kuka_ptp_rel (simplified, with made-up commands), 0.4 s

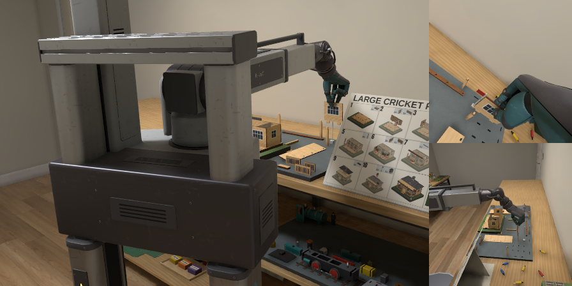R joints 12 91 182 -9 -55 15, 805 -167 181, 0 0 -100, 91 -41 0, 0, tips 15 39 122, 23 54 121, 6 54 123, -8 28 68, -17 31 59. Torso joints 715. Base. Camera -973 -523 550, 87 41 -27, 42 -91 -5

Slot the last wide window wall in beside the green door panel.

PTP_REL {A1 -7.55, A2 1.36, A3 -39.3, A4 -5.39, A5 -2.79, A6 9.16}
GRIP(0.5)
SET_thumb({thumb_x -0.1, thumb_y -1.2, thumb_z 0.0})
SET_ring({ring_x -0.9, ring_y 1.1, ring_z -1.5})
